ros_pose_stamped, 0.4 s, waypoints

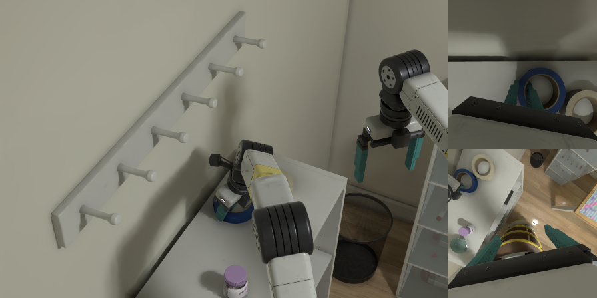R 494 -156 302, 0 0 -100, 0 -100 0, 110. L 728 136 19, 29 18 -94, 52 -86 0, 19. Camera -504 525 1427, 70 -22 -68, -30 -95 0
right_pose: {position: {x: 0.4945, y: -0.1556, z: 0.3022}, orientation: {x: -1.000, y: 0.000, z: 0.001, w: 0.000}}
right_gripper: {position: 0.1100}
left_pose: {position: {x: 0.7278, y: 0.1358, z: 0.0192}, orientation: {x: -0.949, y: -0.264, z: -0.167, w: 0.049}}
left_gripper: {position: 0.0188}

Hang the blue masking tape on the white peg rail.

right_pose: {position: {x: 0.4944, y: -0.1556, z: 0.3023}, orientation: {x: -1.000, y: 0.000, z: 0.001, w: 0.000}}
left_pose: {position: {x: 0.7010, y: 0.1389, z: 0.0632}, orientation: {x: -0.940, y: -0.260, z: -0.209, w: 0.072}}
left_gripper: {position: 0.0000}
